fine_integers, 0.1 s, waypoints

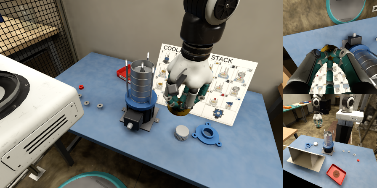R 352 -268 280, 1 -1 -100, 85 52 0, 12, tips 0 -13 146, 14 -5 146, 9 13 146, -8 11 146, -12 -4 146. Base. Camera 34 -304 584, 66 33 -68, 48 -88 3
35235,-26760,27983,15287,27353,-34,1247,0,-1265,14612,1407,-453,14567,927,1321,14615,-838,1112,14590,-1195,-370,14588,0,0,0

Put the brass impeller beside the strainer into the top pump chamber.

36638,-24282,32120,15315,27396,-1,118,0,155,13807,-523,220,13268,-223,-528,13316,462,-388,13390,737,267,13260,2,79,0
